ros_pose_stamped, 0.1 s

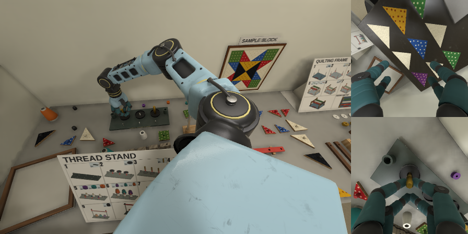R 549 -371 67, 0 0 -100, -26 -96 0, 7, tips 18 -11 130, 19 12 130, -19 6 130, -19 -4 131. L 434 315 313, 0 0 -100, 13 99 0, 80, tips 18 48 131, 19 -48 131, -19 -49 131, -19 48 131. Base. Head -64 52. Camera 88 -68 642, 27 -55 -79, -90 -44 0
right_pose: {position: {x: 0.5494, y: -0.3713, z: 0.0666}, orientation: {x: -0.991, y: 0.132, z: 0.001, w: 0.001}}
right_gripper: {position: 0.0067}
right_thumb: {thumb_x: 0.0181, thumb_y: -0.0112, thumb_z: 0.1295}
right_index: {index_x: 0.0186, index_y: 0.0117, index_z: 0.1301}
right_middle: {middle_x: -0.0186, middle_y: 0.0057, middle_z: 0.1303}
right_ring: {ring_x: -0.0186, ring_y: -0.0036, ring_z: 0.1306}
left_pose: {position: {x: 0.4343, y: 0.3153, z: 0.3129}, orientation: {x: 0.063, y: 0.998, z: -0.001, w: 0.001}}
left_gripper: {position: 0.0804}
left_thumb: {thumb_x: 0.0181, thumb_y: 0.0482, thumb_z: 0.1308}
left_index: {index_x: 0.0186, index_y: -0.0485, index_z: 0.1309}
left_middle: {middle_x: -0.0186, middle_y: -0.0485, middle_z: 0.1310}
left_ring: {ring_x: -0.0186, ring_y: 0.0484, ring_z: 0.1312}
base: {forward: 0.0000, left: 0.0000, turn_left: 0.000}
head: {pan: -1.111, tilt: 0.910}

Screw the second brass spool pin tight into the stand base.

right_pose: {position: {x: 0.5497, y: -0.3698, z: 0.0668}, orientation: {x: -0.984, y: 0.176, z: -0.001, w: -0.002}}
right_gripper: {position: 0.0000}
right_thumb: {thumb_x: 0.0189, thumb_y: 0.0115, thumb_z: 0.1175}
right_index: {index_x: 0.0186, index_y: -0.0235, index_z: 0.1055}
right_middle: {middle_x: -0.0186, middle_y: -0.0285, middle_z: 0.1038}
right_ring: {ring_x: -0.0186, ring_y: 0.0314, ring_z: 0.1020}
left_pose: {position: {x: 0.4341, y: 0.3157, z: 0.3129}, orientation: {x: 0.063, y: 0.998, z: -0.001, w: 0.001}}
left_gripper: {position: 0.0810}
left_thumb: {thumb_x: 0.0182, thumb_y: 0.0484, thumb_z: 0.1308}
left_index: {index_x: 0.0186, index_y: -0.0484, index_z: 0.1309}
left_middle: {middle_x: -0.0186, middle_y: -0.0485, middle_z: 0.1309}
left_ring: {ring_x: -0.0186, ring_y: 0.0484, ring_z: 0.1311}
base: {forward: -0.0001, left: 0.0000, turn_left: 0.000}
